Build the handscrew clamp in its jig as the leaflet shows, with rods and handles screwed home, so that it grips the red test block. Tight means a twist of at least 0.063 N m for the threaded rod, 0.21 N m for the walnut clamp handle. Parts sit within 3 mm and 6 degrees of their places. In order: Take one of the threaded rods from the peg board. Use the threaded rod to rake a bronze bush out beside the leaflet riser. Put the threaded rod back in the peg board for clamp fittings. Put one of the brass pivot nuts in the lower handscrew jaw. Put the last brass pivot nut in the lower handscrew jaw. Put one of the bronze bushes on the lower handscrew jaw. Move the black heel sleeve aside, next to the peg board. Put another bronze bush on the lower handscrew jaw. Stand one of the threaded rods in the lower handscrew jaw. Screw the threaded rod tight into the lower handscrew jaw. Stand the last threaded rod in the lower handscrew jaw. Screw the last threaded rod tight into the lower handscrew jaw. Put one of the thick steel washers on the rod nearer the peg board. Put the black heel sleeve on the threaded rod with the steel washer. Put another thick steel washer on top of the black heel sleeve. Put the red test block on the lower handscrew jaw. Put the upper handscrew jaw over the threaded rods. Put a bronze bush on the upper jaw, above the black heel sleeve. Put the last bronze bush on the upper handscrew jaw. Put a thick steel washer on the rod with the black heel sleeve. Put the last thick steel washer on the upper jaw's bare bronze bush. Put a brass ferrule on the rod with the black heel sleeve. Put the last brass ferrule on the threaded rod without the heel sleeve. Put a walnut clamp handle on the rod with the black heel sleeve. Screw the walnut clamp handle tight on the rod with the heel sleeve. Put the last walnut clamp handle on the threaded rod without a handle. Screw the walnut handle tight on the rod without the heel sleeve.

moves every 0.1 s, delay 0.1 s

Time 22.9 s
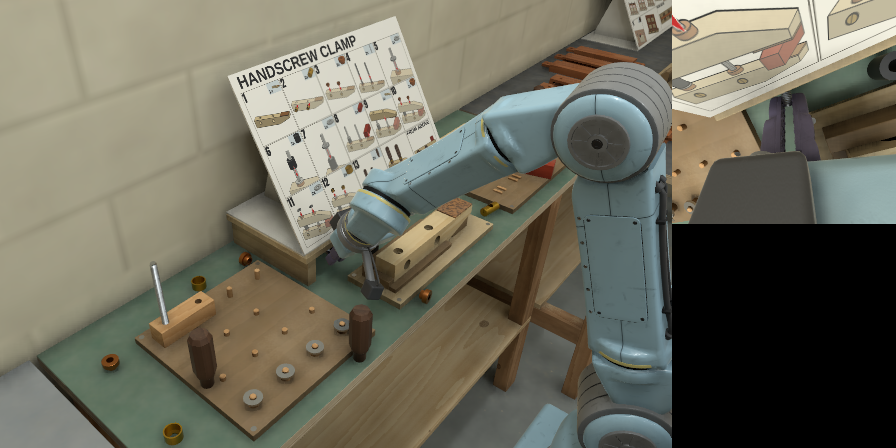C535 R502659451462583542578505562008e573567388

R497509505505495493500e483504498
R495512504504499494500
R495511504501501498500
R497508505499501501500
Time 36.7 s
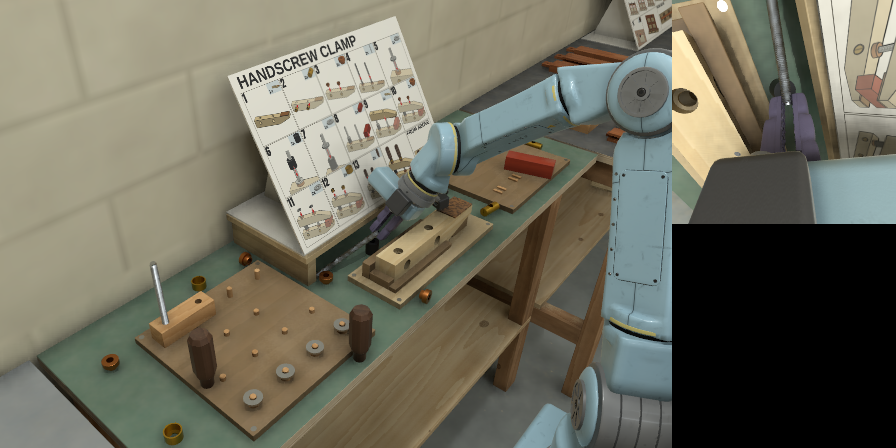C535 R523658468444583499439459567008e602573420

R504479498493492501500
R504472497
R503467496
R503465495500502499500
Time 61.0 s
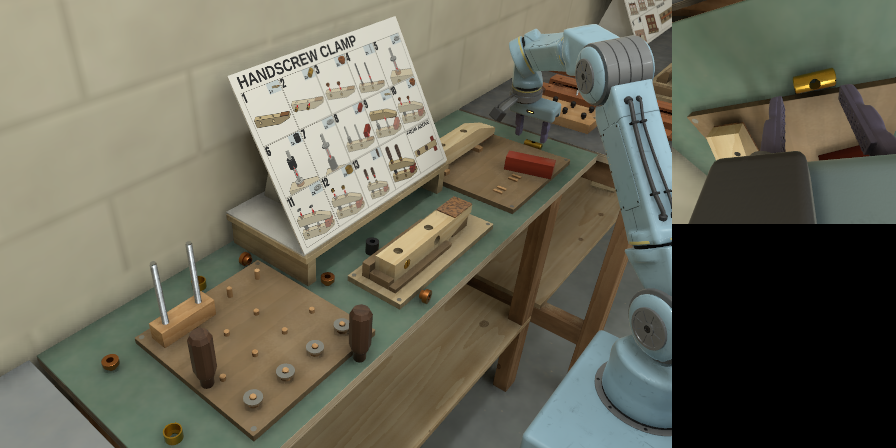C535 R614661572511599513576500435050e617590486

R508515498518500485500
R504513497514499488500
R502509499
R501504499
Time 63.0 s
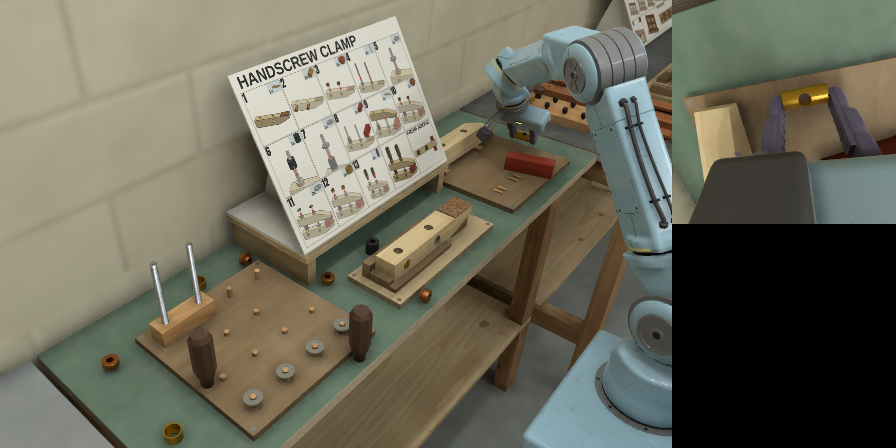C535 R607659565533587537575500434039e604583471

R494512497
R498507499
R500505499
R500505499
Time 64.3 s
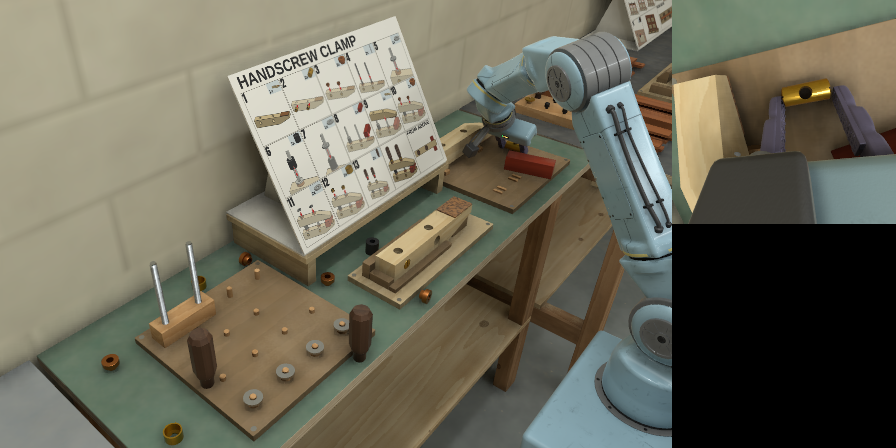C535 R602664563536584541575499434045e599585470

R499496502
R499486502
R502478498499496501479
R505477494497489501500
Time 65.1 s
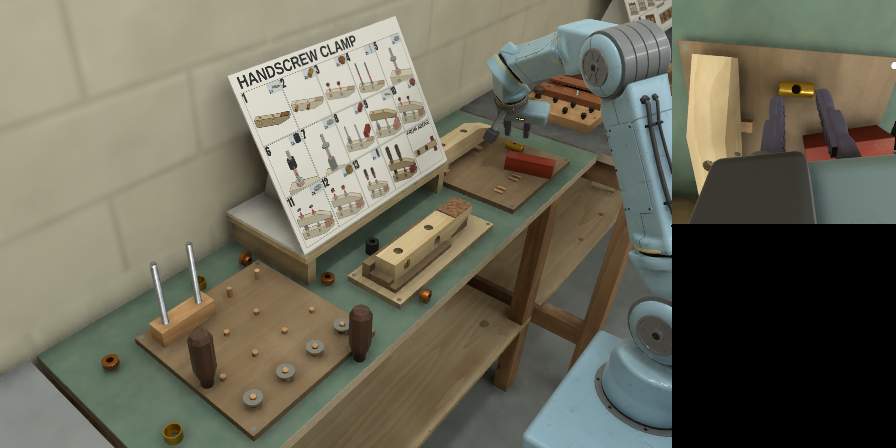C535 R604655561521590539593494463029e610579466

R501501494487467502500
R501500494487466502500
R501500494487465502500
R501501494487466501500
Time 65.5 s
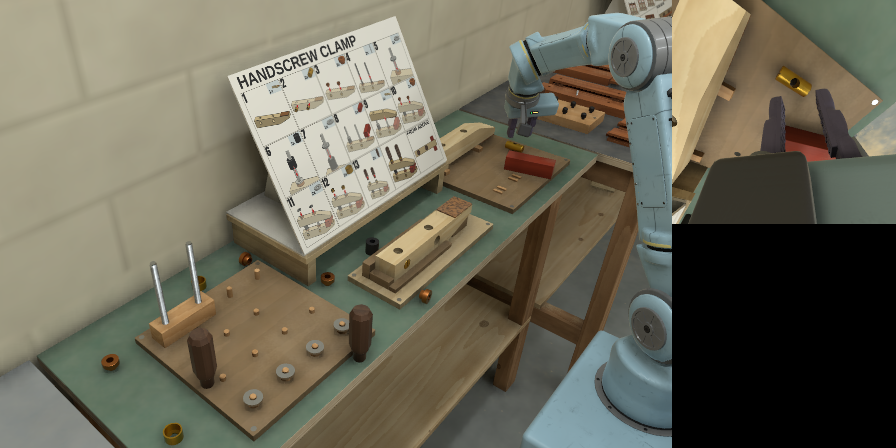C535 R604655558500597523598495521029e624578470

R503501494487466499500
R505500493488466497500
R505504493490470495500
R504510495493476495500
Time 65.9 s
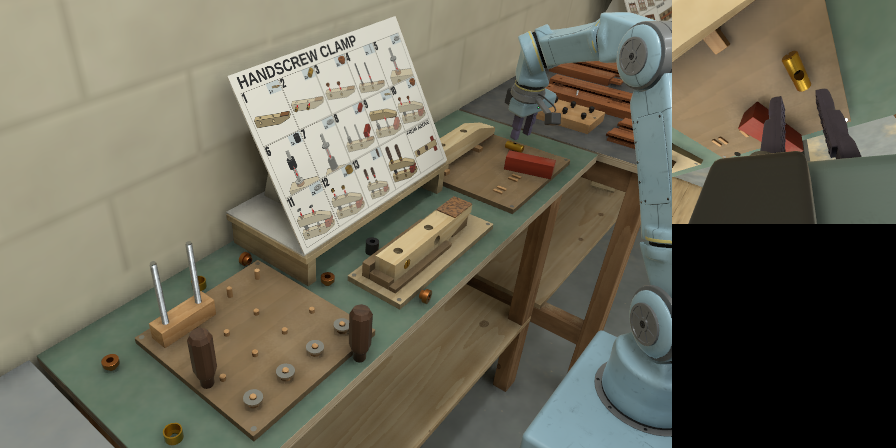C535 R606655555497600506579499561029e628580475

R502511497495485497500
R502506499498493499500
R501502500
hold
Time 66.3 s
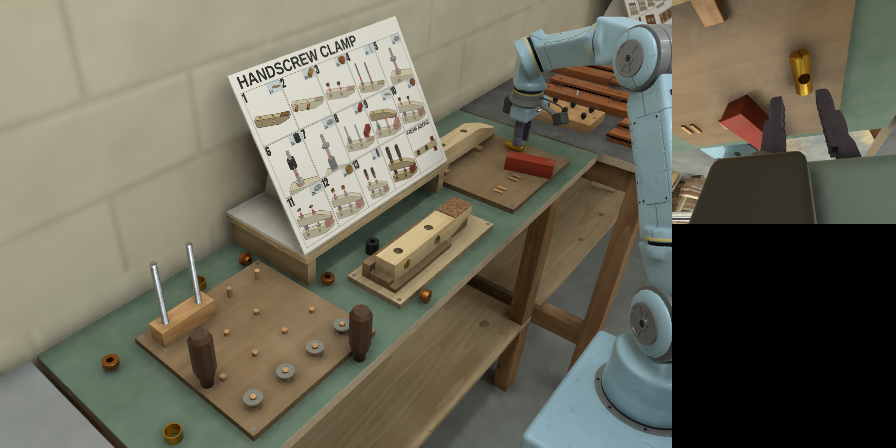C535 R607659554500600500566500575029e628582478

hold
R503508502499498501500
R506515504498497502500
R505515504498498501500
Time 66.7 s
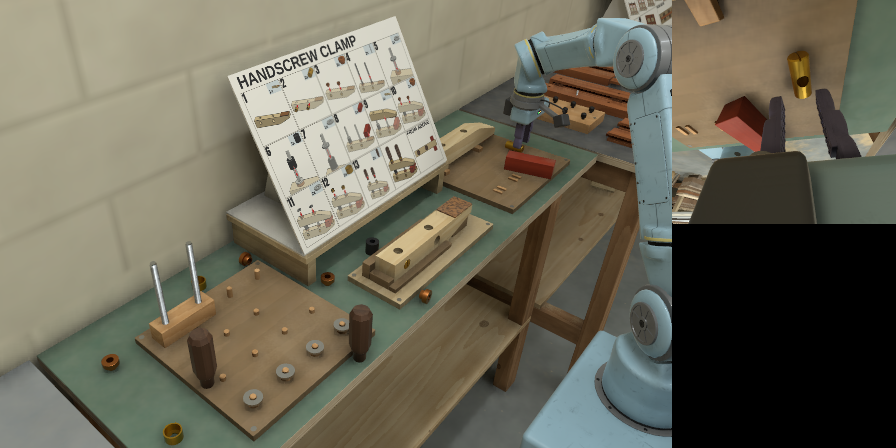C535 R608662555498600498564502577029e629584480

R502509502
R501505501
hold
hold
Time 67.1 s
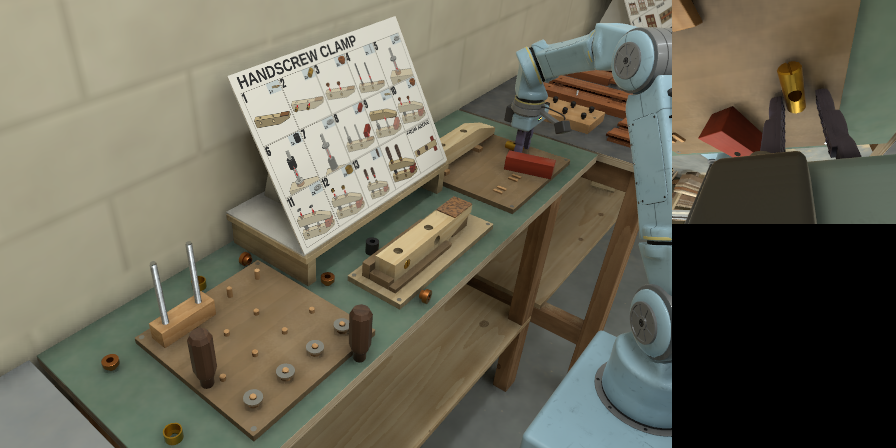C535 R609665555498600498563503577029e629585482

R500500500500500500471
hold
hold
hold
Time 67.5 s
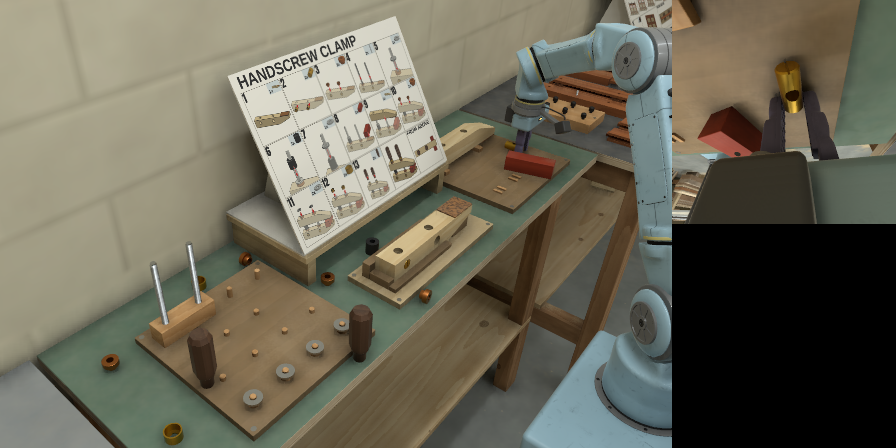C535 R609665555498600498563503577018e629585482

hold
hold
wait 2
R498486497
R495471492
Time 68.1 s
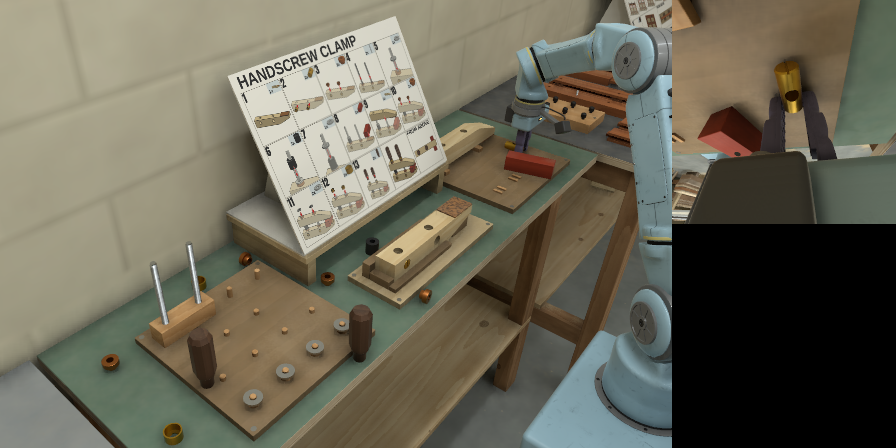C535 R609665555498600498563503577017e629585482

R489464479501500499500
R484467467501500499500
R483475459501500499500
R484484457501500499500
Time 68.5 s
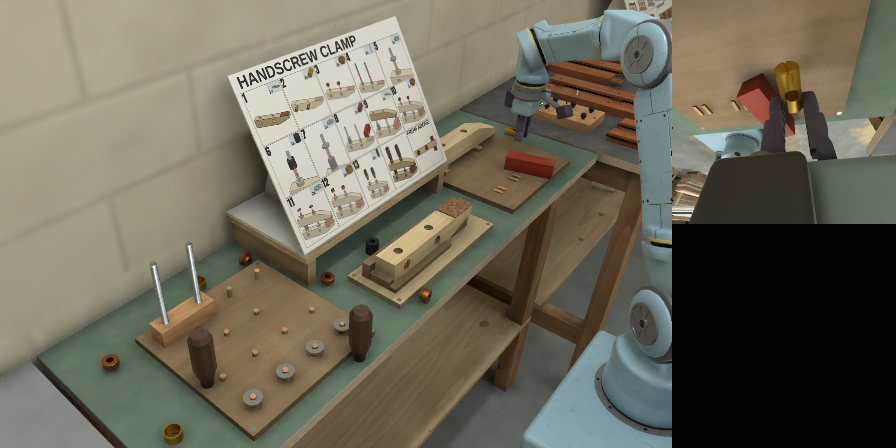C535 R604651547499600499563501577017e628578471

R484491456501500498500
R485496454501501498500
R485498451501501499500
R485498450501500499500
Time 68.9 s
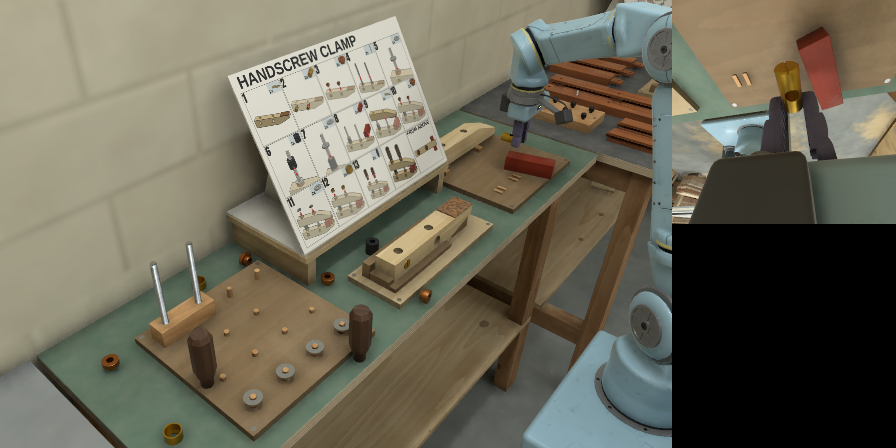C535 R597646527501600501564498577017e627570455

R485499450501500499500
R485499451501500499500
R485499449501501498500
R484499450502501498500
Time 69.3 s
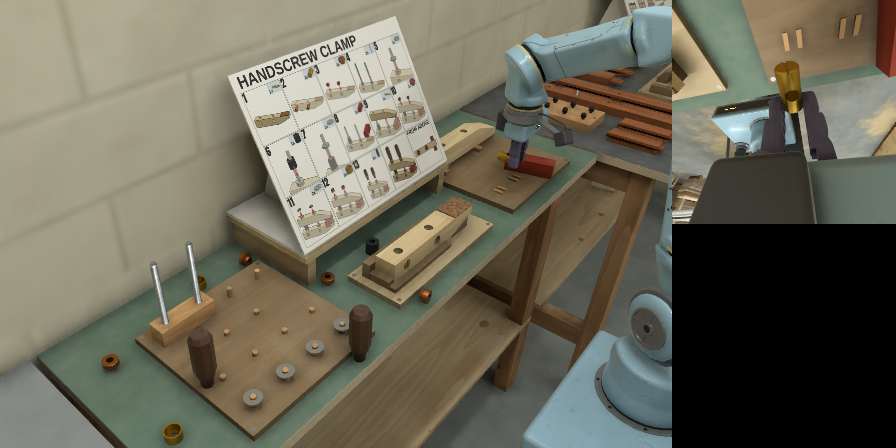C535 R589645502503600503564495576017e629565434

R483501451
R482502453501500499500
R479506456501500498500
R475509457501500498500
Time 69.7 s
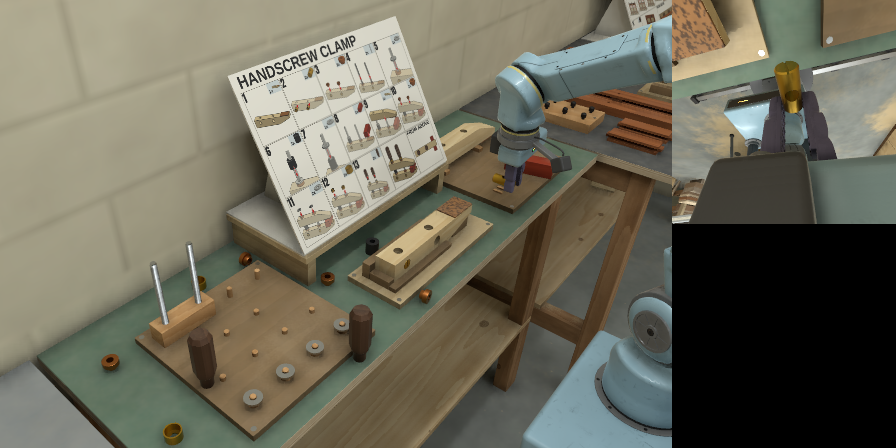C535 R582646484505600506565492576017e631564425

R471512462501500499500
R469515463501500499500
R467517465501501499500
R466518467501501499500
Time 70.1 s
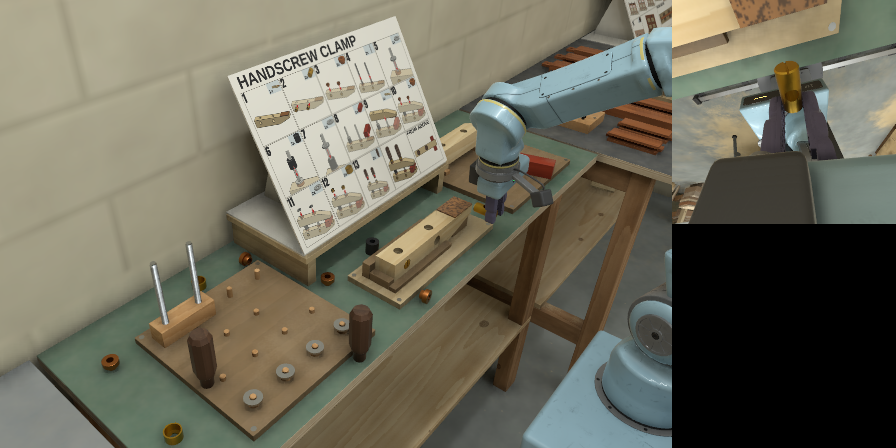C535 R570651466508599508565489575017e629564424

R471520476
R479519487501500500500
R488512495
hold
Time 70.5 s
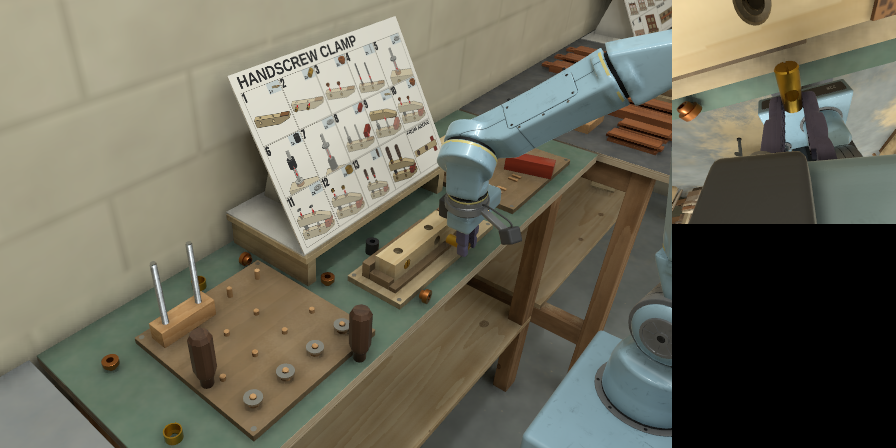C535 R556660455509599509565487575017e619566433

hold
R501500500
hold
R499500501
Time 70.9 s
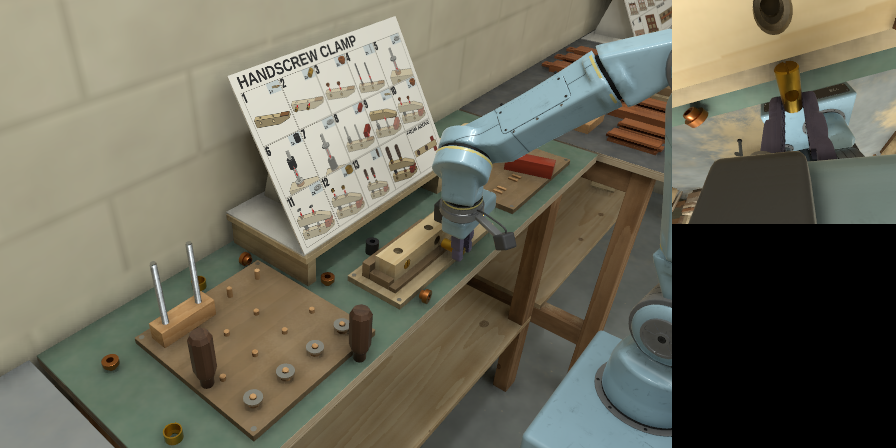C535 R556661455509599509565487575017e619566433

R496500503499499499500
R493500505e494502512
R492500507499500499500
R494499506
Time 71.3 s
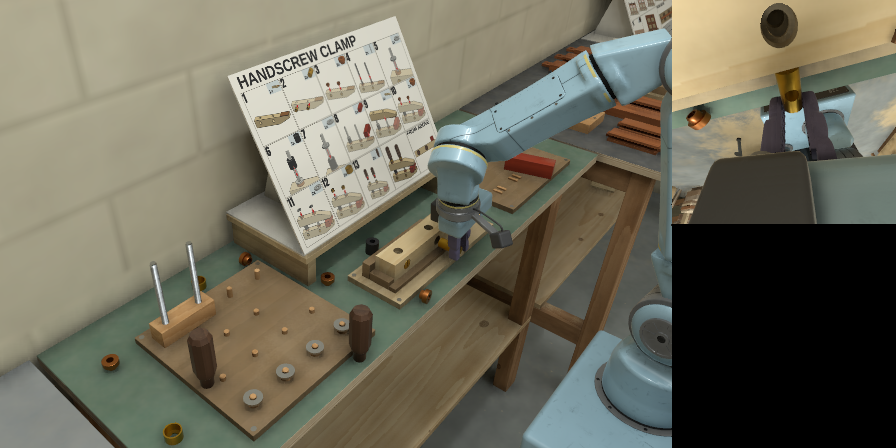C535 R554661456510599508565487575017e616567437

R497500502
hold
hold
hold
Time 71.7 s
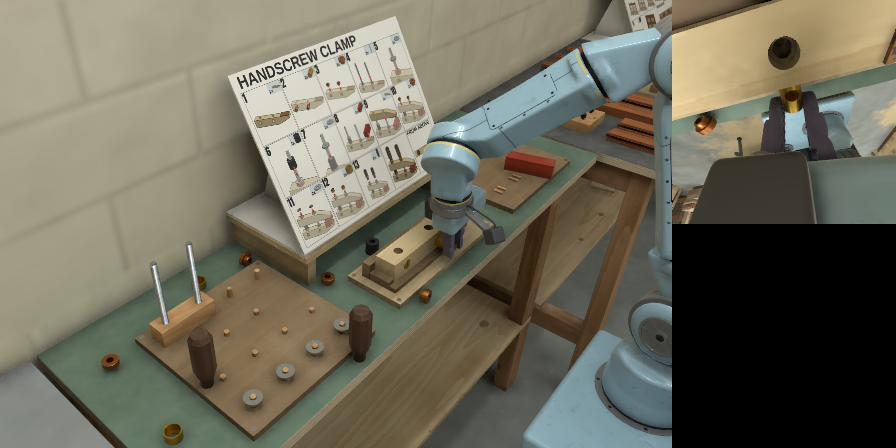C535 R553661458510599508565488575017e616567437

R497500503
R493500506
R491500507
R492500506
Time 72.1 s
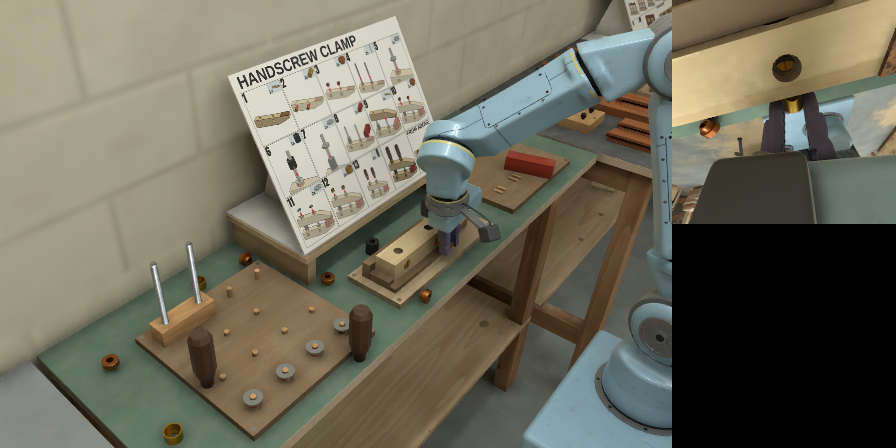C535 R551661459510599508565488575017e615567439

R495500504
hold
hold
R500500500500499500514
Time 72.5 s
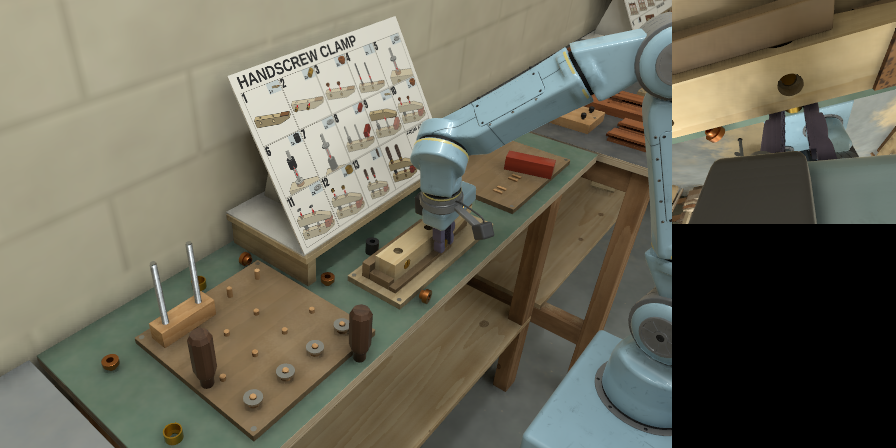C535 R549661461510599508565488575017e613568441

R500500500500499500506
R500500500500500500500
hold
hold
R499500499
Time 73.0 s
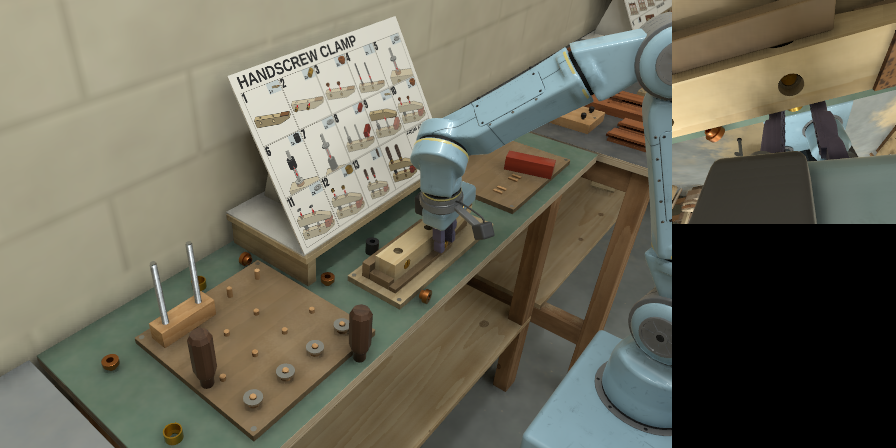C535 R549661461510599508564488575023e613568441

R499500497
R504500494500500500505
R510500492500500502483
R511497497499501509500
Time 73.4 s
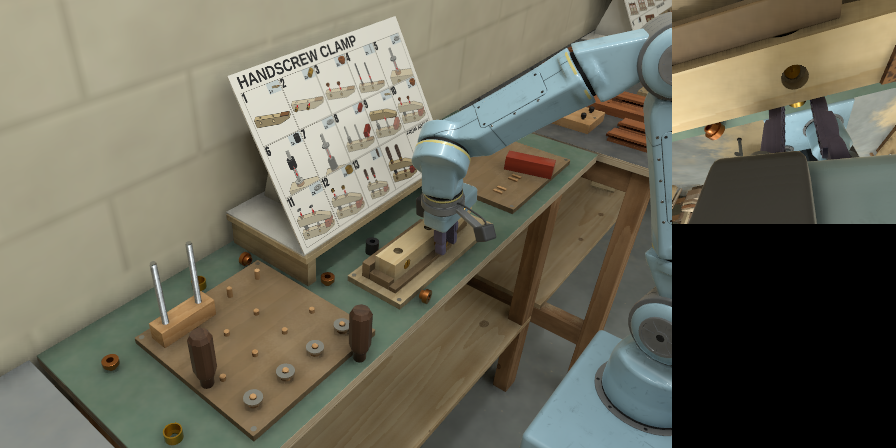C535 R551661458509599508564488576027e615567438

R507495503497501515500
R504496504498500512500
R500498502
R496499503
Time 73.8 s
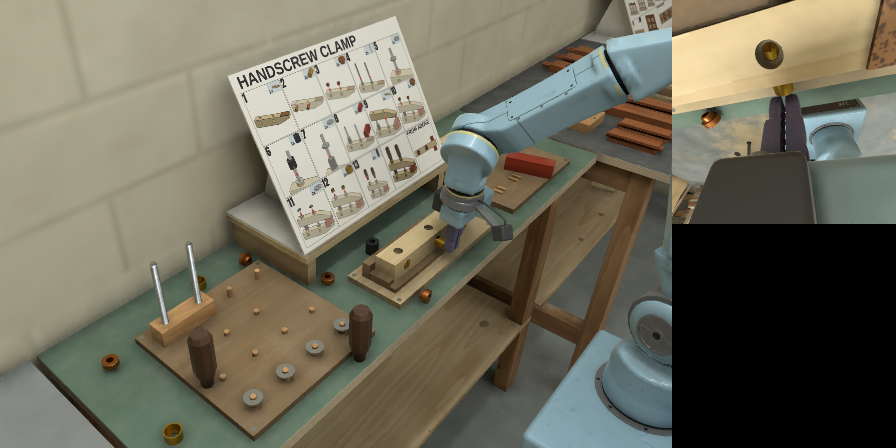C535 R553659459494600506566500575002e622565433

R494500505
R493500506
R492500507
R490501509
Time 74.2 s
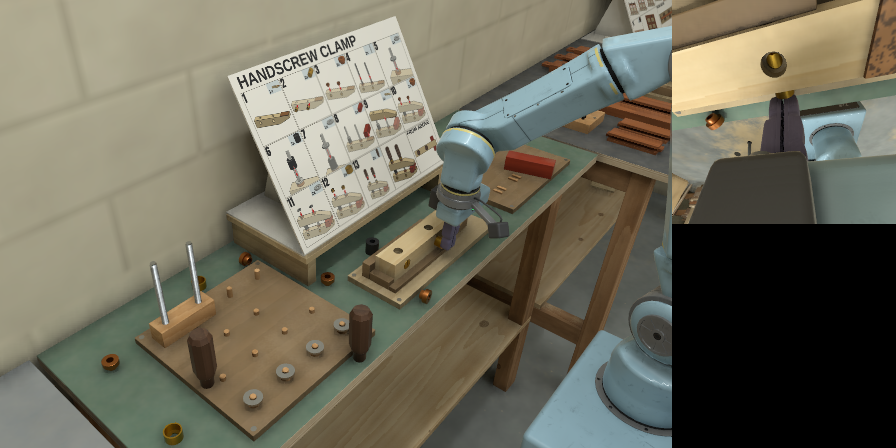C535 R552659460495600505566500575001e620566435

R489501510
R488502510501500502497
R494504505500500501506
R499500501
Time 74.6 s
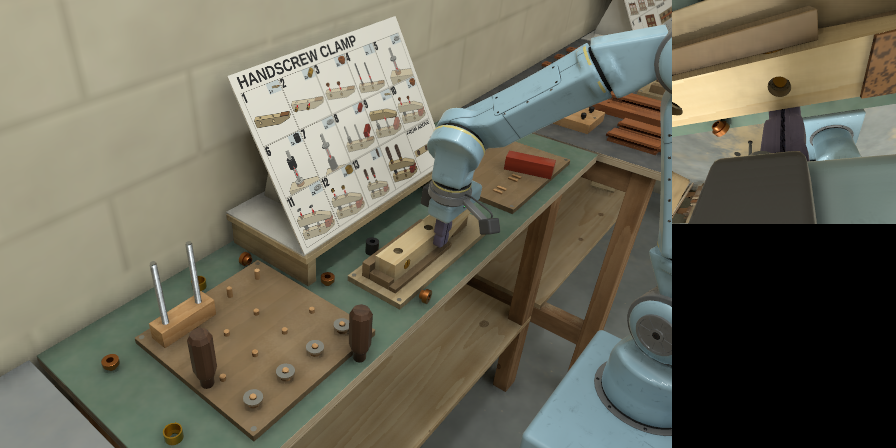C535 R549659463494600505566500575001e618566437

hold
R499500501501500500497
hold
R499500501500500501507
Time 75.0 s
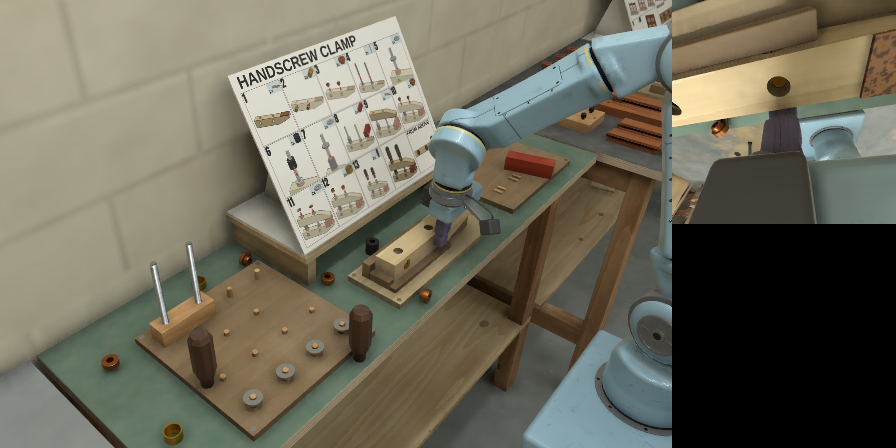C535 R549659463495600505566500575000e619566437

R499499501500500501497
hold
R499500500
R500500499
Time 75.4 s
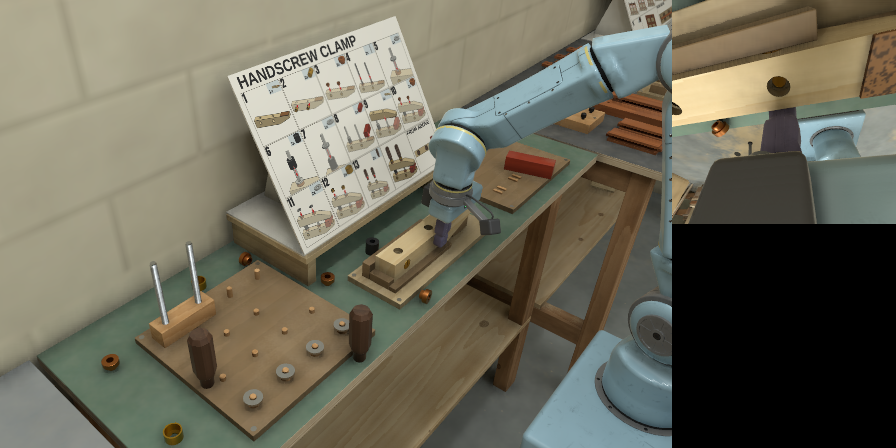C535 R549659463494600505566500575000e619566437

R502498497
R505490496500500500507
R505483494501500501535
R499485485505498506500
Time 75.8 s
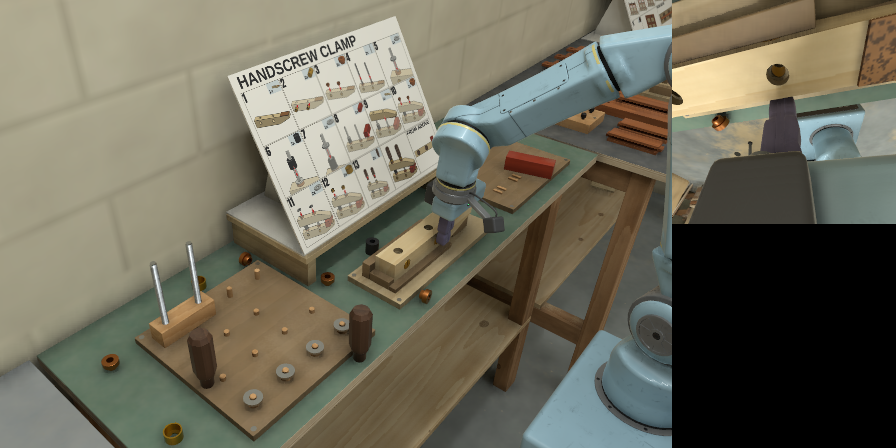C535 R550655461493600506566500575000e622565433

R493490475509496512500
R489494465512495517500
R486496462514494520500
R486497464514494518500
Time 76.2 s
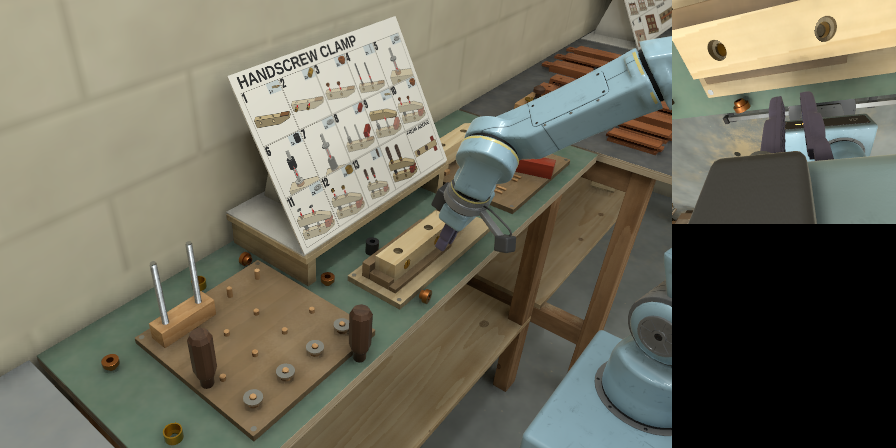C535 R546652449473594519561501579022e628564423

R488498471511495515500e511501475
R489498473510496514500
R492502477509497512500
R493507482506497509500
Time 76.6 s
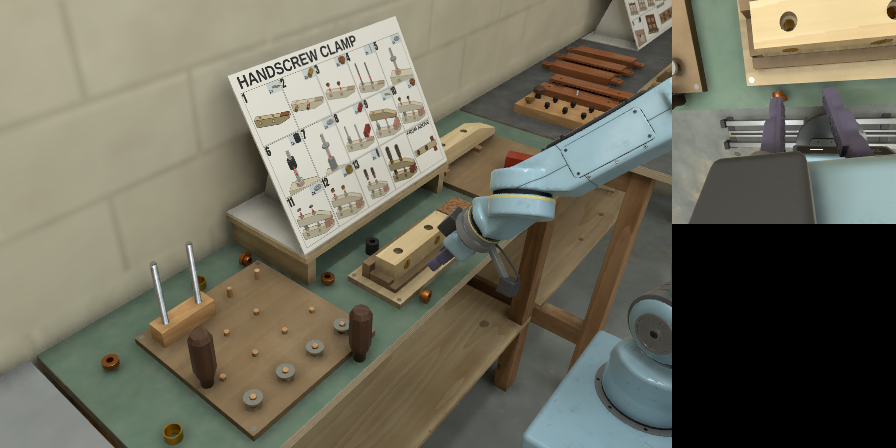C535 R541651436451581532555500584035e633564411

R495510487504498507500e493503479
R498507492502499504500e495502486
Re499501495
hold
